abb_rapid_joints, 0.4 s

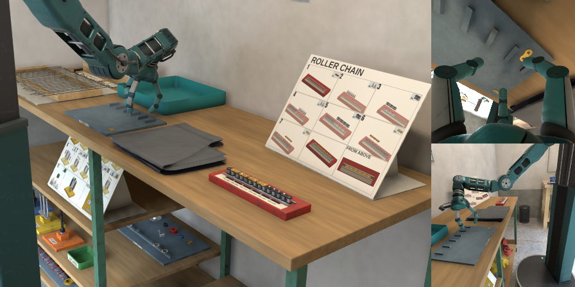R joints 0 41 61 47 -94 117, 582 100 56, -14 15 -98, -29 -95 -10, 80, tips 0 -48 152, 42 24 153, -42 24 153. Torso joints 695. Base. Camera -835 -966 551, 83 45 -33, 49 -87 3
MoveAbsJ [0.2,41.2,60.6,46.7,-93.7,117.0], vmax, fine, tool0;
g_MoveTo 80.3;
Set_thumb [0.0,-48.0,152.1];
Set_index [42.3,24.4,152.7];
Set_middle [-42.0,24.2,152.5];
Set_torso [695.0];
Set_base [0.0,0.0,0.0];

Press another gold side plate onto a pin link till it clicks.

MoveAbsJ [0.4,41.0,58.3,46.6,-92.1,115.1], vmax, fine, tool0;
g_MoveTo 80.1;
Set_thumb [0.0,-48.2,152.7];
Set_index [42.1,24.6,152.8];
Set_middle [-41.4,24.0,152.4];
Set_base [0.0,0.1,0.0];
